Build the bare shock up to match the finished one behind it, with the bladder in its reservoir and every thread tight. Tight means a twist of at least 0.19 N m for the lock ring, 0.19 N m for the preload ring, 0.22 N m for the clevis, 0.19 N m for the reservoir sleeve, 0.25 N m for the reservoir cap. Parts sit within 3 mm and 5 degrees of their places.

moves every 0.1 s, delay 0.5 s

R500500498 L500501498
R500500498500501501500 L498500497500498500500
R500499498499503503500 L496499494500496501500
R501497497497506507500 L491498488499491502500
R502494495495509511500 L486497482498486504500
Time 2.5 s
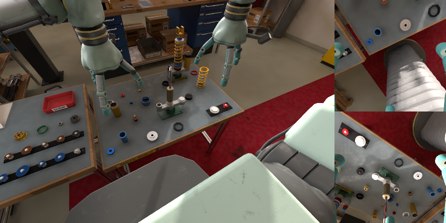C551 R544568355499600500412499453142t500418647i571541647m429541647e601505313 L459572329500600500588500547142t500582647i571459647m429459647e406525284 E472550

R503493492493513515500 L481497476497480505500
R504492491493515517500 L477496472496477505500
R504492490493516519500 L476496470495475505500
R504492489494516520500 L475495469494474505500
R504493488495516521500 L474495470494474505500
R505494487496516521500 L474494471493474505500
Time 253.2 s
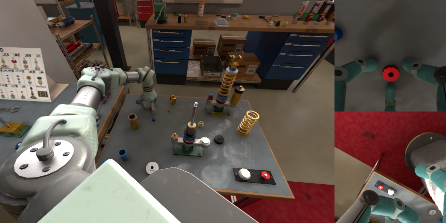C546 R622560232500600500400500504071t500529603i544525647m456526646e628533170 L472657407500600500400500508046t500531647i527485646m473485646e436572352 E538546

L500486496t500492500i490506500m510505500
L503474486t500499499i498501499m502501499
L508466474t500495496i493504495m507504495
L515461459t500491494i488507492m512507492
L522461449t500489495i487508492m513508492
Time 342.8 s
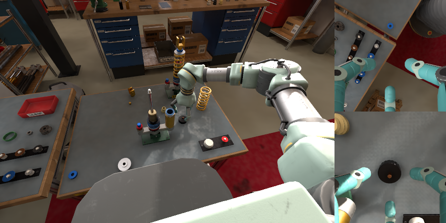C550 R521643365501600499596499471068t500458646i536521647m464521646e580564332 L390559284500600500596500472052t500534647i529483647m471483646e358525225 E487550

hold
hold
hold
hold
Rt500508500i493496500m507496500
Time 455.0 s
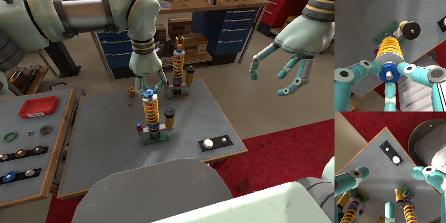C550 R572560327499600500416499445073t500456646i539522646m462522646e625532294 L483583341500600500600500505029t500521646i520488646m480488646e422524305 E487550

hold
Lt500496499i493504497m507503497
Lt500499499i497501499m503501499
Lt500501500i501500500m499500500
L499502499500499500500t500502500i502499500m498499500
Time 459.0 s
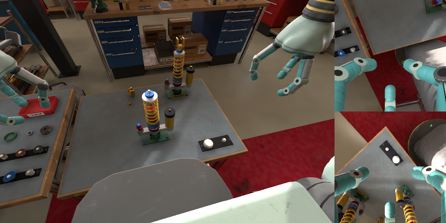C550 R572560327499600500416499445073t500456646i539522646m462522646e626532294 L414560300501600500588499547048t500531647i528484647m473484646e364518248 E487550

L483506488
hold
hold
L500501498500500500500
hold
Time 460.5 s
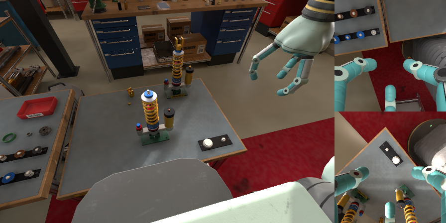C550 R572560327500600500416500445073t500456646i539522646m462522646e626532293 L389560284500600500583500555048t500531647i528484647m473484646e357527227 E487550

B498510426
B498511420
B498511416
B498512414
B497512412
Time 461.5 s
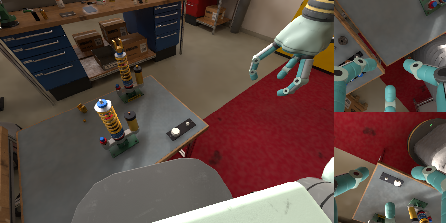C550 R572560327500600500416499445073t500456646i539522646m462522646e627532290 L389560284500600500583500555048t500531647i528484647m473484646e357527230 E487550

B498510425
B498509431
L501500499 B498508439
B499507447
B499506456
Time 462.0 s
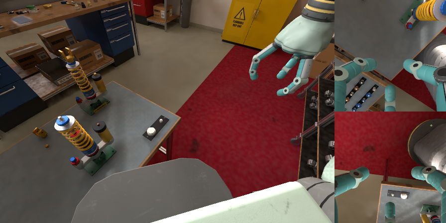C550 R572560327500600500416499445073t500456646i539522646m462522646e627532290 L389560284500600500583500555048t500531647i528484647m473484646e357527230 E487550

B499505465
B499503475
B500502485
hold
hold
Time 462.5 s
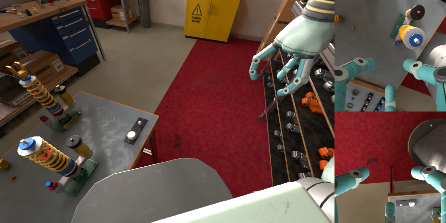C550 R572559327499600500416499445073t500456646i539522646m462522646e627532292 L389560284500600500583500555048t500531647i528484647m473484646e357527228 E487550

hold
hold
E501500
E511499
E534499
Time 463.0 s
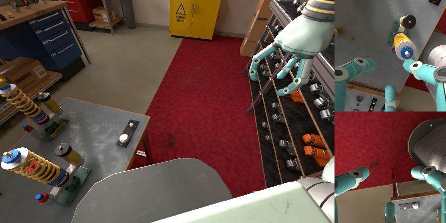C550 R572560327500600500416499445073t500456646i539522646m462522646e626532294 L389560284500600500583500555048t500531647i528484647m473484646e357527226 E487550

E567498
E601497
E630496
E650496
E660495
E659495
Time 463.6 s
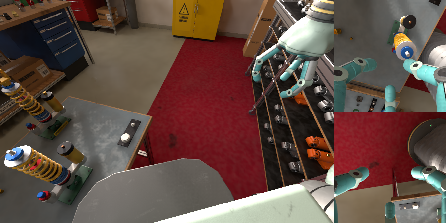C550 R575560324500600500414500448073t500456646i539522646m462522646e628532290 L391560288500600500585500552048t500531647i528484647m473484646e357527231 E489550

E646496
E623497
E590498
E554498
hold
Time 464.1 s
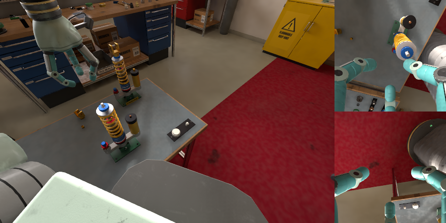C549 R616560262500600500400500508073t500456646i539522646m462522646e639533203 L445560340500600500600500492048t500531647i528484647m473484646e385527313 E525549

hold
hold
hold
hold
hold
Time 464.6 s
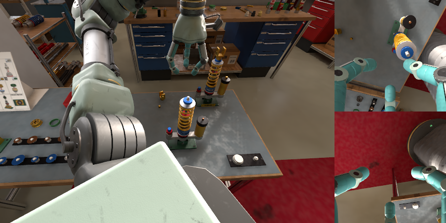C548 R613560187500600500424500564073t500456646i539522646m462522646e597533126 L519560350500600500577500436048t500531647i528484647m473484646e454527364 E560548

L498507502500498500500t500494500i495503500m504502501
L497515506500496500500
L493529514500491500500t500494500i495503500m504502500
L490541522500487500500t500498499i498501499
L487552528500484500500t500495498i493504497m507504497
L486558532500482500500t500499500i498501500m503502500
L485560534500481500500t500497499i496502499m504503499
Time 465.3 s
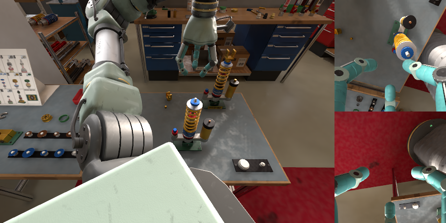C548 R612560185500600500425499566073t500456646i539522646m462522646e595533124 L521561350500600500576500435043t500528647i526485647m474485647e457528365 E561548

L484561535501481500500t500493498i492504497m508505497
L483561536501481499500t500501501i501499501m499499501
L481561537501482500500
L480561538501482499500m495497502
L479560539501482500500
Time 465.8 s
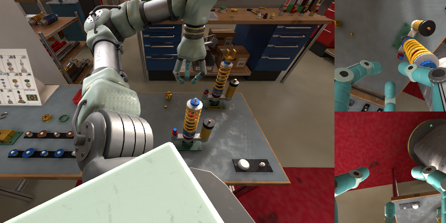C548 R612560185500600500425500566073t500456646i539522646m462522646e595533124 L518578359500600499586500450030t500523646i520489646m480489646e451538366 E561548

L479561538501483500500
L479561537500483500500
L479562536501484500500
L479562534501483499500
L479560534501484499500
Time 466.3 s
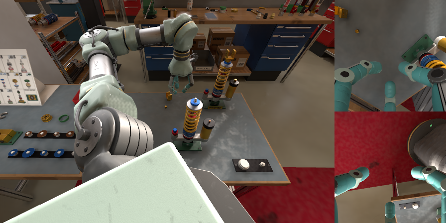C548 R612560185500600500425500566073t500456646i539522646m462522646e595533124 L511603375500600499597500475031t500524647i520488647m480488647e441551364 E561548

L479557533501484499500
L481555533501485500500
L483553531501486500500
L487545525501489500500
L490535517501492499500
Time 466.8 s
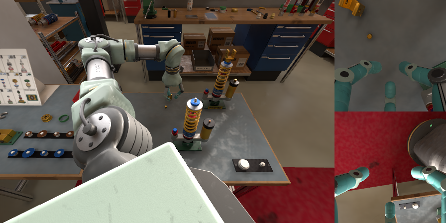C548 R612560185500600500425500566073t500456646i539522646m462522646e595533124 L503627390500600499600500497032t500524647i520488647m479488646e439555363 E561548

L494521509
L496511504
hold
hold
hold
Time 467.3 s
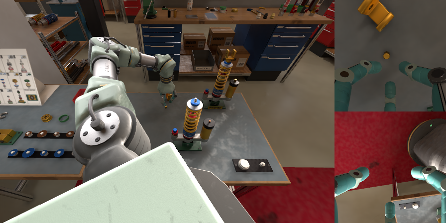C548 R612560185500600500425500566073t500456646i539522646m462522646e595533124 L497646401500600500599500515032t500524647i520488647m479488646e446556365 E561548

hold
hold
L501500498
L502500497
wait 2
L500500499
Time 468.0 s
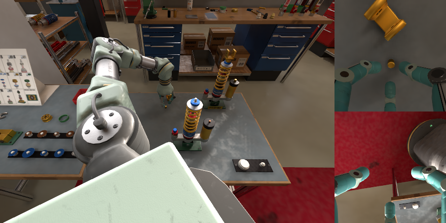C548 R612560185500600500425500566073t500456646i539522646m462522646e595533124 L496649402501600500599499516032t500524647i520488647m479488646e446556365 E561548

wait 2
L500505500
L500510501
L500515501500500501500
L499517501
L499517500
L499514500
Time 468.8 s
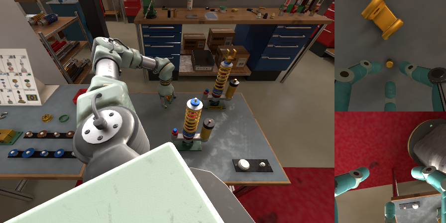C548 R612560185500600500425500566073t500456646i539522646m462522646e595533124 L497649402501600500599499516032t500524647i520488647m479488646e447556365 E561548

L499510500
hold
L499502499
hold
hold
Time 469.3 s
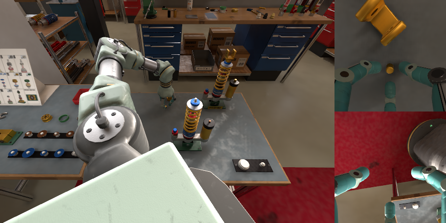C548 R612560185500600500425500566073t500456646i539522646m462522646e595533124 L497654402500600500599500516032t500524647i520488647m479488646e450557366 E561548

L500500499t500495500i496502500m503502500
Lt500494500i496503500m504502500
Lt500494500i495503500m504502500
Lt500494500i495503500m504502500
Lt500494500i495503500m504503500
Lt500494500i495503500m504503500
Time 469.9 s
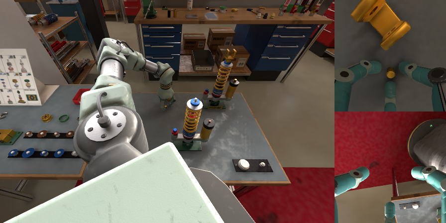C548 R612560185500600500425500566073t500456646i539522646m462522646e595533124 L497656403500600500599500516032t500524647i520488647m479488646e451558367 E561548

Lt500494500i495503500m504503500
Lt500494500i495503500m505502500
L500499499t500497498i496502498m504502498
L500494499t500493495i490506493m510505494
L502487499t500488492i484509489m515509490
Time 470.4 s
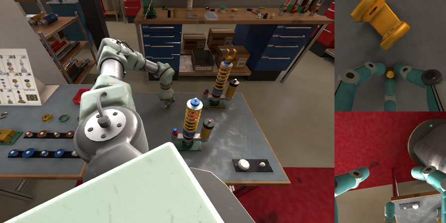C548 R612560185500600500425500566073t500456646i539522646m462522646e595533124 L497656403500600500599500516015t500513647i513492647m485492647e451558367 E561548

L510476495t500487493i483509489m517510490
L521467489i484508490
L533459482t500489494
L542456477500499500500m517509490
L547455474
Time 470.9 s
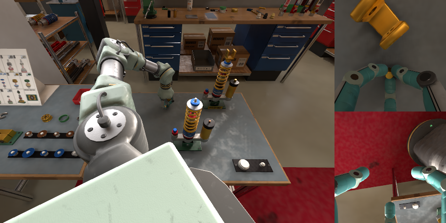C548 R612560185500600500425500566073t500456646i539522646m462522646e595533124 L497655403500600500599500516009t500510647i511494647m487493647e451558367 E561548

L548456472
L548458469
L548460466
L548461461
L547462457
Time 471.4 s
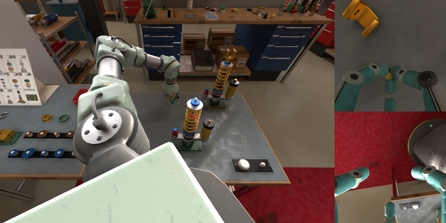C548 R612560185500600500425500566073t500456646i539522646m462522646e595533124 L507642398500600500599500517007t500509646i510495646m487493646e451554367 E561548

L545463453i483507490
L541464451
L536465447
L532467443
L526471438
